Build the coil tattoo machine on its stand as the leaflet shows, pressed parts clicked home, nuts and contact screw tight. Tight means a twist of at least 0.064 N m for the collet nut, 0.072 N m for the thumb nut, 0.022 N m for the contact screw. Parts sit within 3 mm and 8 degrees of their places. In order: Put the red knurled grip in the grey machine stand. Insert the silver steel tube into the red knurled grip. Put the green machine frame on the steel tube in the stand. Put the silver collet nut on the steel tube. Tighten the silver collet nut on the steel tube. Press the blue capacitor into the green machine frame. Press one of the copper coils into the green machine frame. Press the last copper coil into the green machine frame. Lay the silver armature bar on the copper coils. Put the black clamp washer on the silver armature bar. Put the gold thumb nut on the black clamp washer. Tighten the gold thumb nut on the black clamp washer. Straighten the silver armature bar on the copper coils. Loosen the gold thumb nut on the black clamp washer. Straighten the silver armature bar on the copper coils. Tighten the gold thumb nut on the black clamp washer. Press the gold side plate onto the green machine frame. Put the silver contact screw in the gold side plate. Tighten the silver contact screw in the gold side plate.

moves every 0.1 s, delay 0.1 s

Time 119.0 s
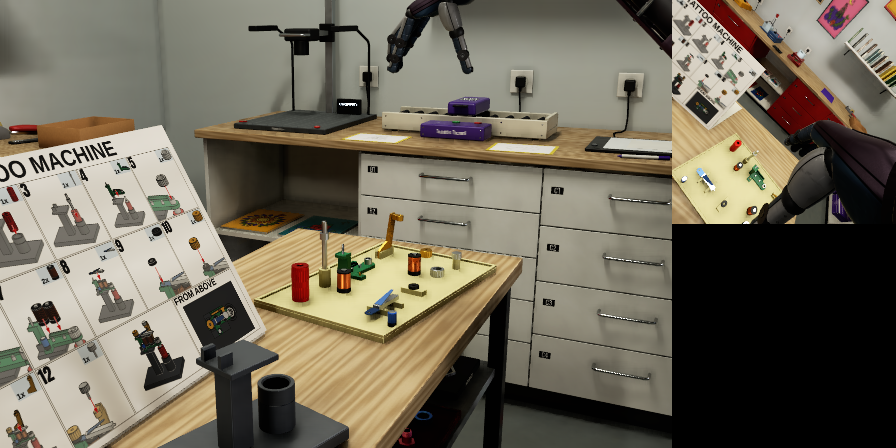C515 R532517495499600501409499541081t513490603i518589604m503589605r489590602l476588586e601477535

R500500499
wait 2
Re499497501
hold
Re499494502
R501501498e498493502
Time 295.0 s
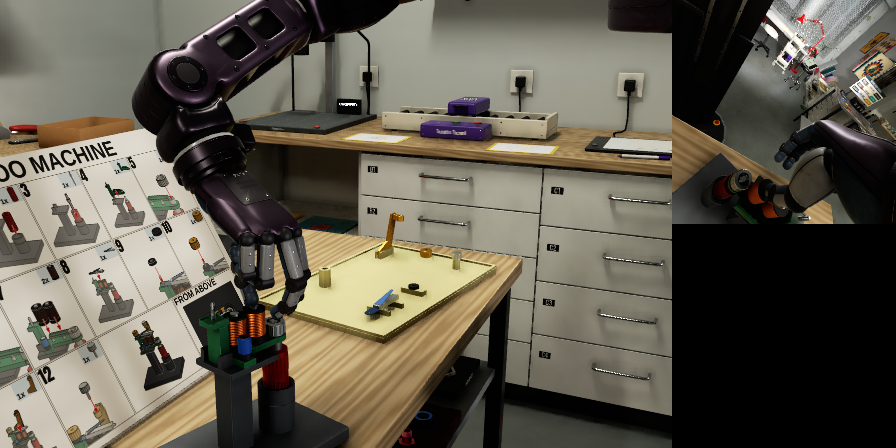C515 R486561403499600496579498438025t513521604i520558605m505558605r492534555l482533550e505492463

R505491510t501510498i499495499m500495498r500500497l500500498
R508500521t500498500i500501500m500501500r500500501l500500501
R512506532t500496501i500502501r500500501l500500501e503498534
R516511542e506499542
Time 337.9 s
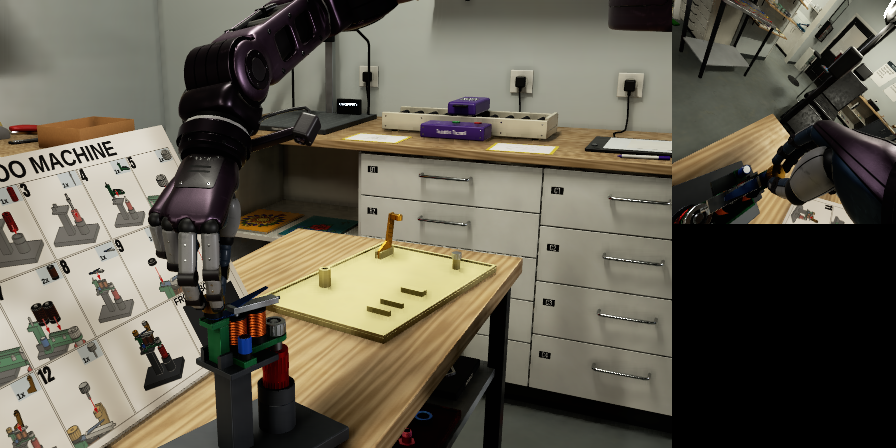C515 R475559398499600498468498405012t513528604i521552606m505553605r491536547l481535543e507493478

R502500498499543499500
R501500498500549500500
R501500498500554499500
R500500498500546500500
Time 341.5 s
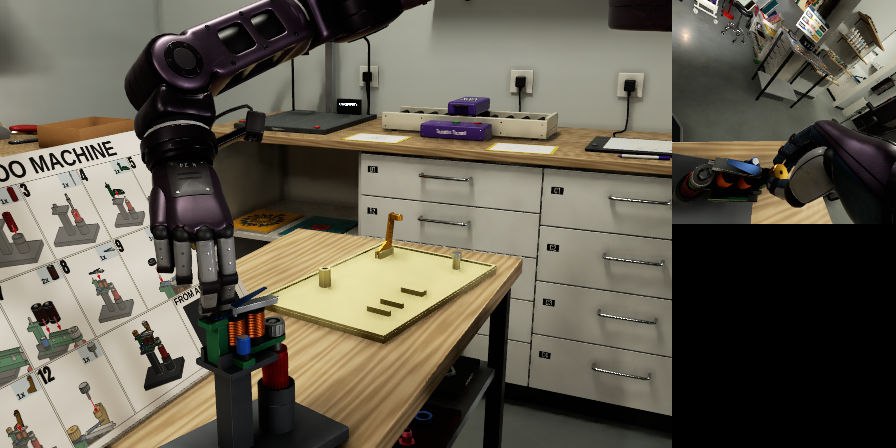C515 R475559398499600501516501401012t514527604i519552604m505552605r491533551l482533546e507495471

R501500500499543500500t500520492i499491497m500488494r500501498e500491521
R502500499499541500500i498490497r500501498l500501498e506509515
R501500499500544500500e511524509
R500500499500548500500i498491497r500501498
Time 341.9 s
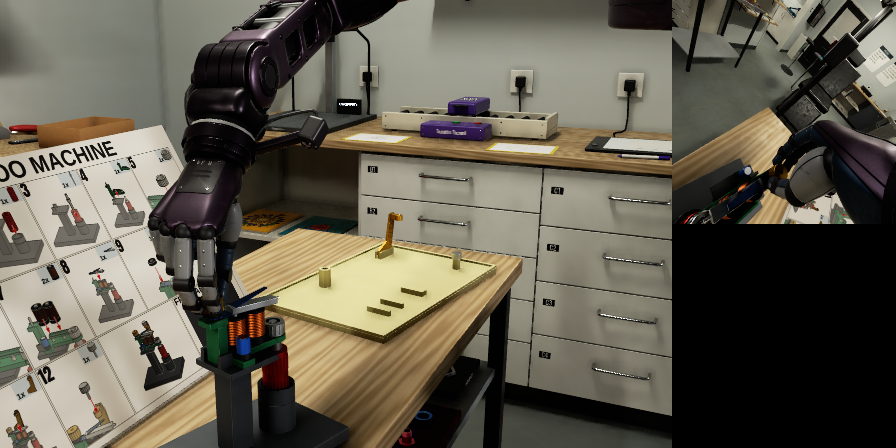C515 R475559397500600500457500410011t512528604i520551604m506552605r492534549l482533544e509496477

R499499500500550501500
R499499500500546501500t501513495i499495498m499491496r500501500
R500499500500531501500t500503499i500499499m500498499r500500501
R501499500500508501500t500499500i500502500m500502500r500499501
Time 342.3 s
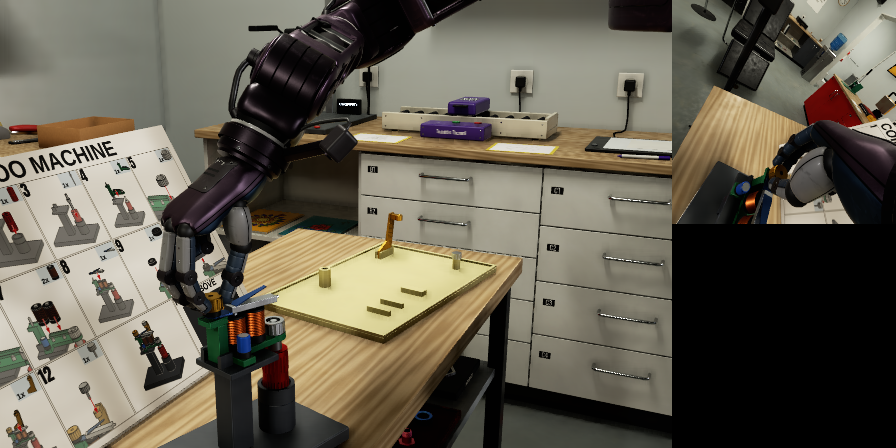C515 R474559397500600500412500453012t512527604i520551604m506552605r492535548l482534543e513506473

R502497500501476500500t500497500i500504500m500504500e494485512
R502495501501453500500t500494500i500507501m500507500r500499501l500500501e488471518
R501495501500449500500t500490500i500510501m500508500r500500503l500499502
R500497500499454500500t500492500i500507500m500506500r500500503l500499504
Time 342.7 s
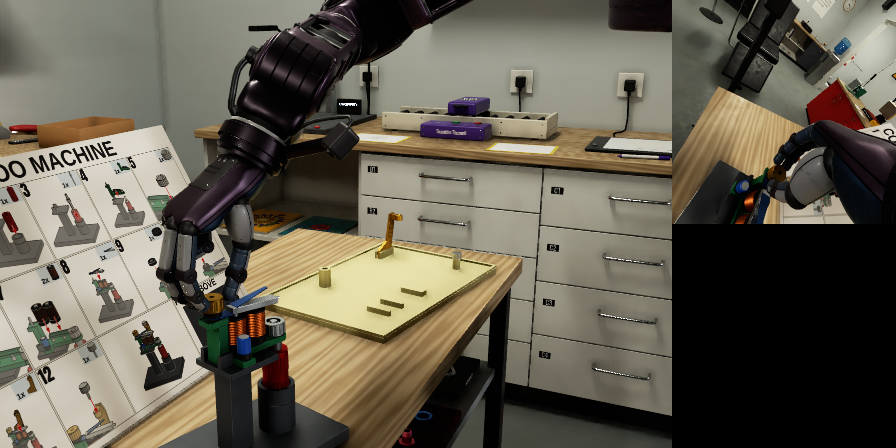C515 R475558397499600501434500425022t512522604i520556605m506558605r492534549l482534544e509498478

R499499499500458499500t501496500i500504500r500499503
R499498498500459500500r500500502
R500498498499460500500r500500502l501500501
R501499498499458499500r500500502l501500501
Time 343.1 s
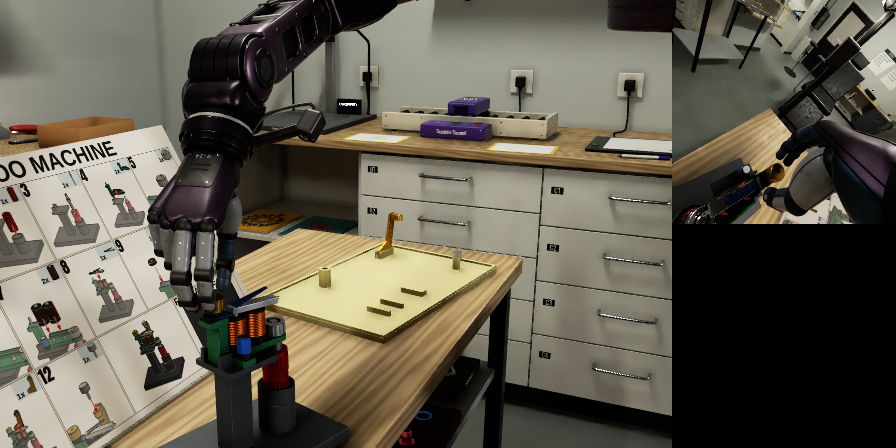C515 R475558398499600501487501401033t513517604i520562605m506562605r492533552l482533547e507494474

R501502499500453500500l500500501
R501505499500448500500t500501500i500498500m500498500r500500502l500500502
R502504498499460500500t500509500i500491500m500491500
R502501497499481500500t500506499i500497499m499497499
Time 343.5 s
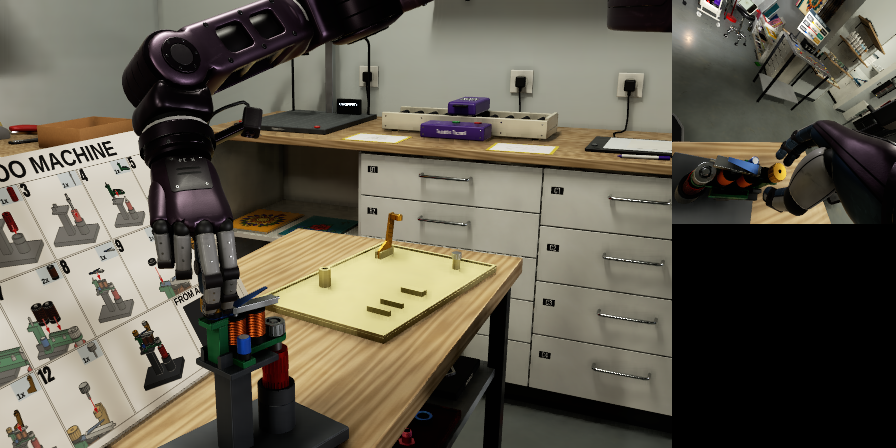C515 R475559398500600499550499413032t513517604i520561605m506561605r492533555l482533549e507497457

Rt500504500i500495500m500495500
Rt500502500i500496500m500495500
R501499501t500501501i500497501m500496501
Rt500502501i500496500m500496500
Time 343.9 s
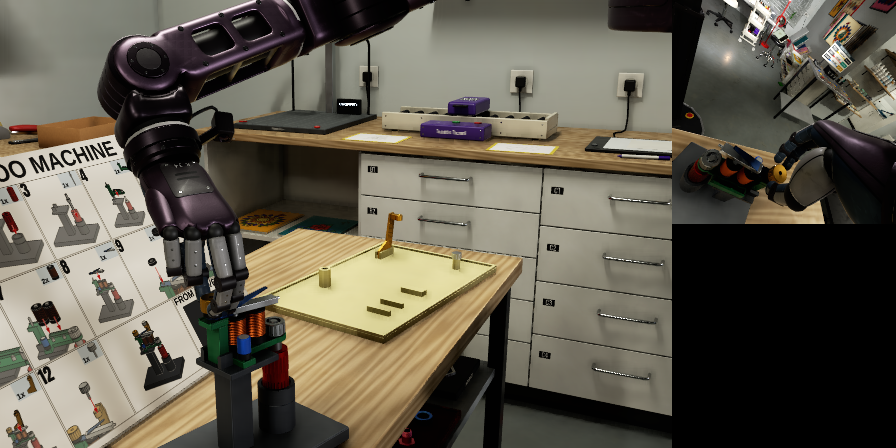C515 R475559398500600499558499418019t513523604i520555605m506554605r492533555l482533550e507496455

Rt500503501i500497500m500500499
Rt500501500i500499500m500498499
Rt500509497i499495498m500494498r500501499l500500499
Rt501516494i499492497m499491497r500500497l500500498
Rt501512496i499494498m499493498l501500498
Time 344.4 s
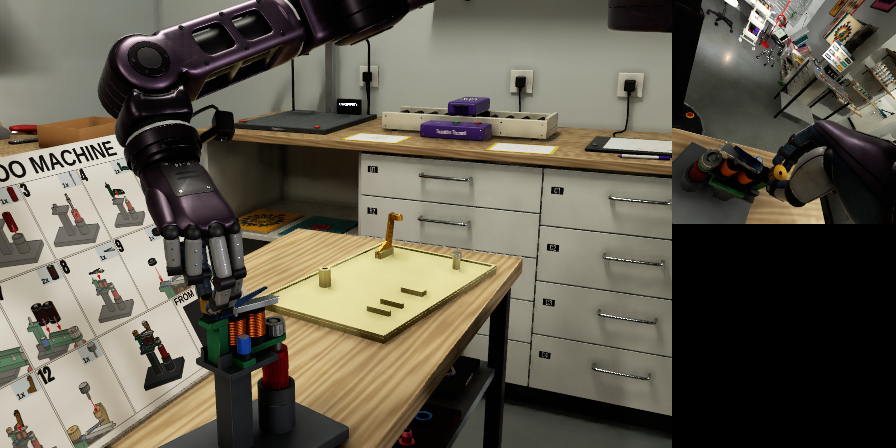C515 R475559398500600499558499418012t513527604i520551605m505552605r492534553l482533548e507496455

Rt501513496i499494498m499492497r500500498l501500498
R501500499501514500500i499493498r500500498l501501498
R500500500501533500500t500514495m500491496r500500498l500500498e499501540
R501500501500545500500t500515495i499492497m500491496r500500498l500500498e499498551
R502500501500549501500t501517494i498491497m500490496r500500498l500500498
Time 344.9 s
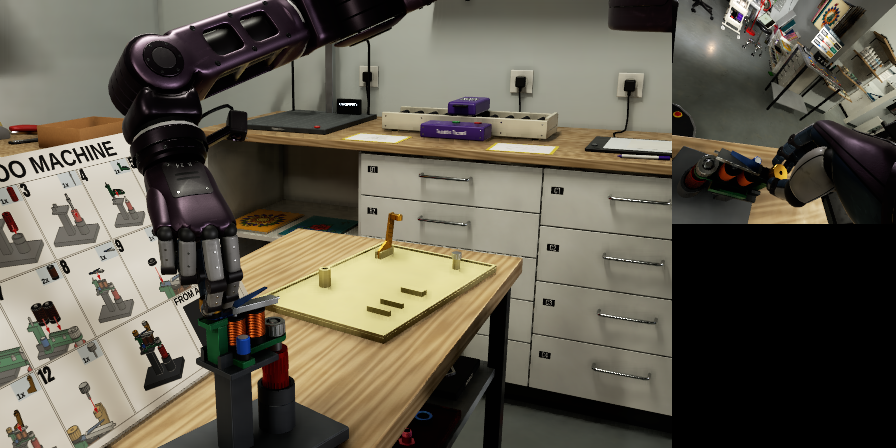C515 R475559398500600500532500405012t513527604i520551605m505552605r492534551l483533546e507496467

R502500500499547500500t501519493i498490496m500488495r500500498
R502500500499544500500t502520492i497489496r500501498e502495523
R503500499499542500500m500487494l500501499e508513515
R502500499500545500500e513525508
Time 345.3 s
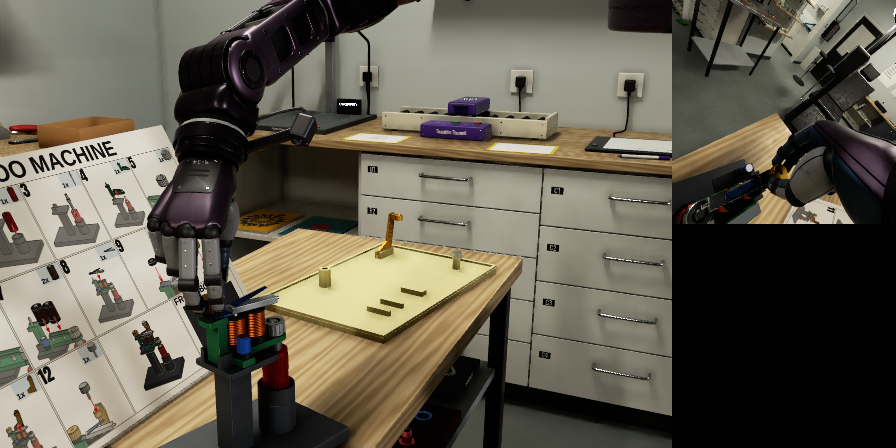C515 R475559397500600500470500405011t513528604i520550605m505552605r492534549l482533544e508495477

R500499499500549501500t502519493i498491497r499501499l500501499
R500499499500550501500t502518493m499488495
R500499499500543501500t502516494i499492498m498489496l500501499e507518485
R500499499500525501500t502514495i499493498m499491496r500501499e502507489
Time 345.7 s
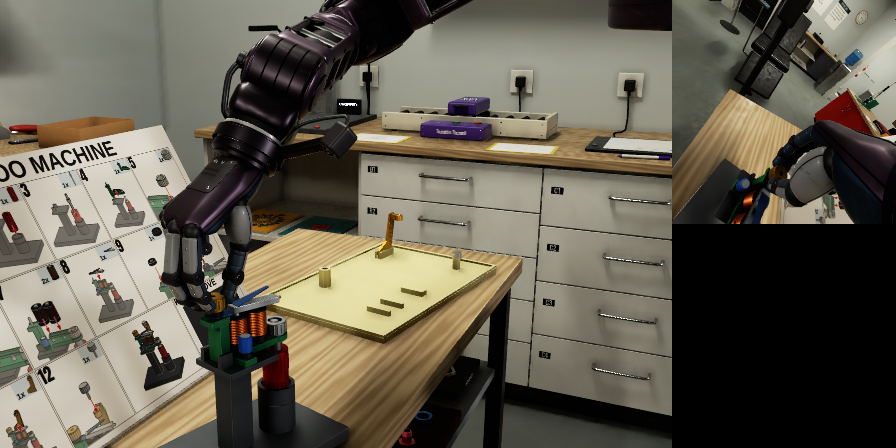C515 R475559397500600500418500443011t513527604i519550605m506552605r491535548l482534543e513506475

R500499499500509501500t501513496i499494498m499492497e499501496
Rt500511496i499496498m500493497r500501499
R501499500t500508498i500497499m500494498
Rt500505499i500499500m500496499
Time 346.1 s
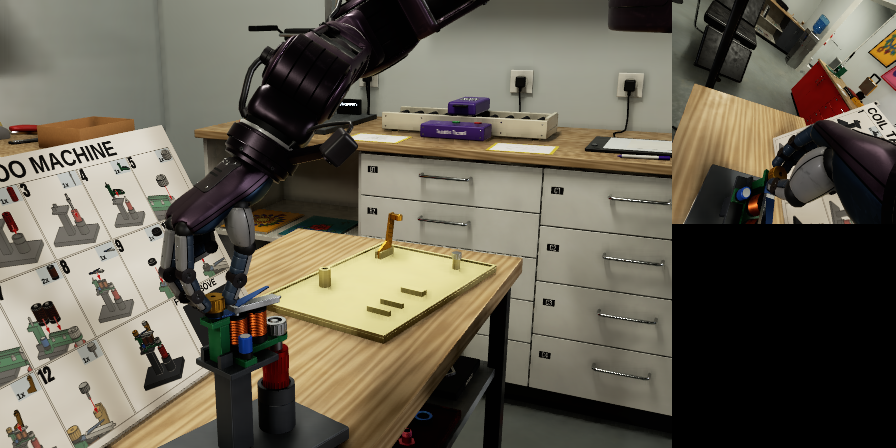C515 R475559397499600500410499456012t513526604i519550605m505552605r491536547l482535543e512506474

R501500499501502500500t500502500i500499500m500498500
R501500499501503500500t500500499i499500500m500501500
R501498499500485500500t500498500i499502500m500503500
R502495500500460500500t500496500i500505500m500505500
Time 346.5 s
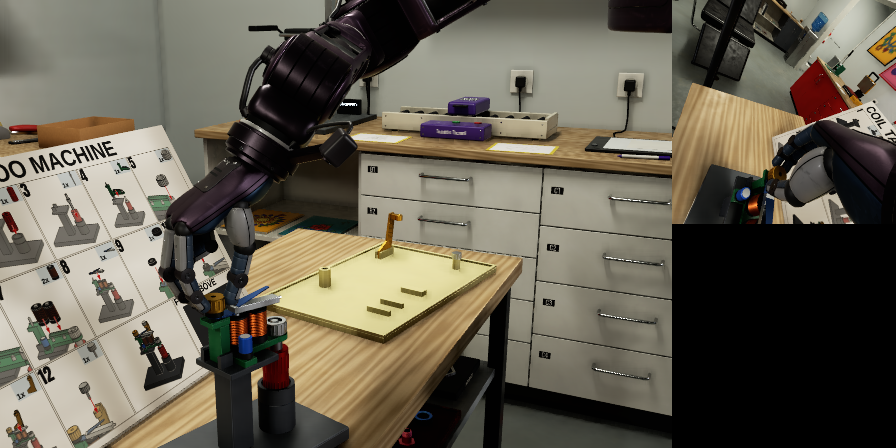C515 R475559397499600500410500456015t513525604i520551605m505553606r491536547l482535543e512505474

R501495501500450500500t500491500i500512500m500510499r500499503l500499503
R500497501500453500500i501510500m500508499
R500499500499457499500t500495500i500506500r500498506l500498505
R499499498499459500500m500501500
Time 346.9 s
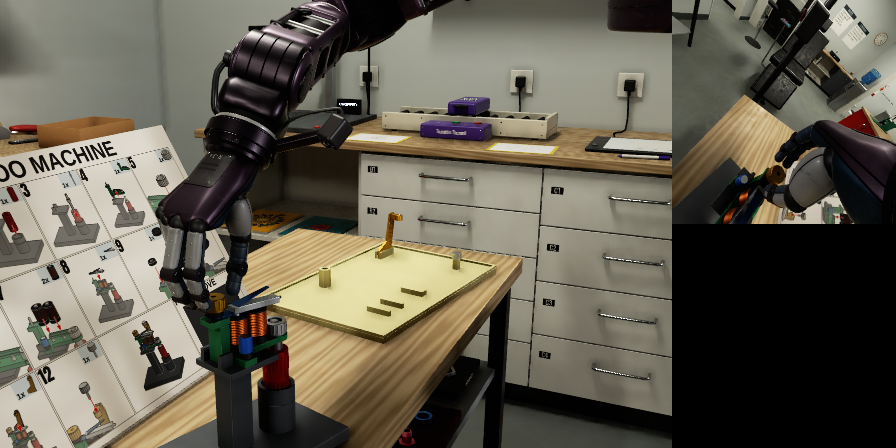C515 R475558398499600501454500411032t513517604i520561605m506562605r492535550l482534545e508495478

R499498498499459500500r500500503l500500503
R500499499500458500500r500500502l500500501
R501502498500453500500r500500502l501500501
R501505498500448500500t500501500i500499500m500499500l501500502
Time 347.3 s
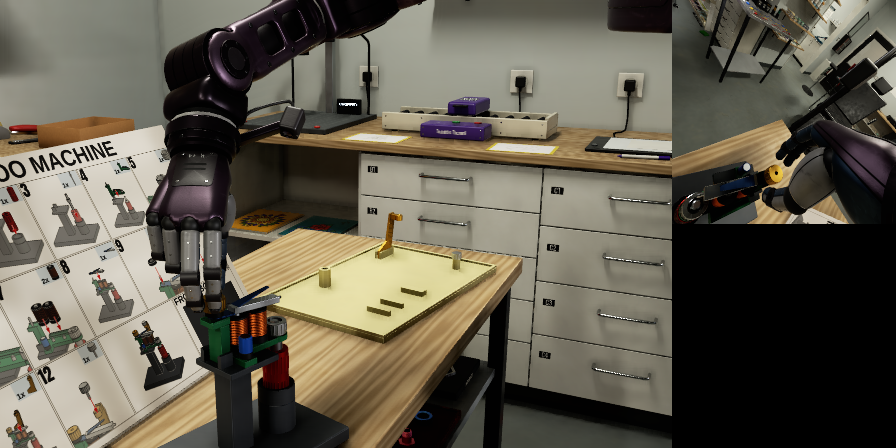C515 R475558398500600500510500401033t513516604i519562605m505562605r492534554l482533548e507496469

R502504497499458499500t500512500i500489500m500489500
R503502497499478499500t500507499i500497499m500497499l500500501
Rt499504500i500495500m500496500
Rt499500500i500499500m500499500
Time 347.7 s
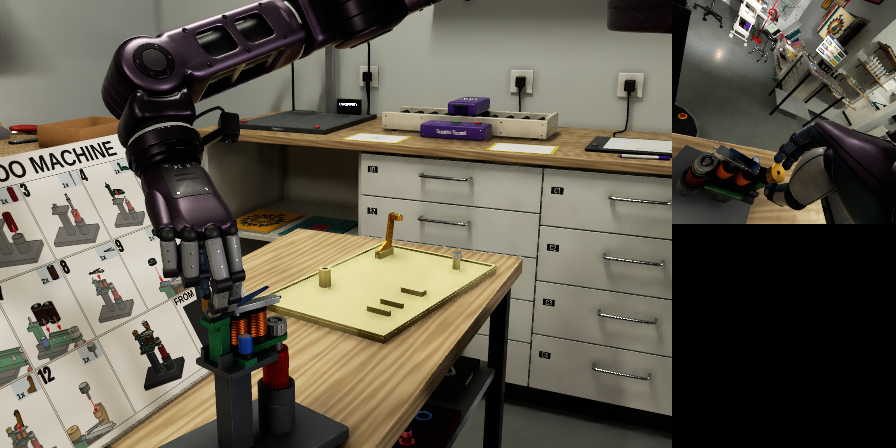C515 R475560397501600499554498416020t513523604i520556605m506556605r492534555l482533550e508497456

Rt501509498i500494499m500494499r500500499l500500499
Rt502518494i499490497m499490497r500500497l500500498
Rt502523491i499488496m499489495l501500498
R501499499t502520493m499492497l501500498
